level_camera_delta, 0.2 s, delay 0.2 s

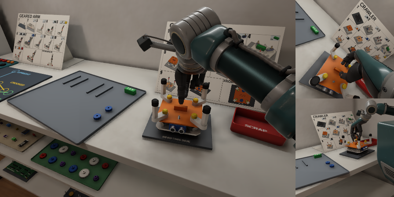R 97 263 437, -1 100 0, 27 0 96, 22, tips 15 28 124, 23 66 125, 6 66 125, -10 40 66, -22 39 59. Camera 377, -1 53 85, 100 1 0

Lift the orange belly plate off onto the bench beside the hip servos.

R501526501500500500501t500500500i500500500m500499500r499500500l500500500
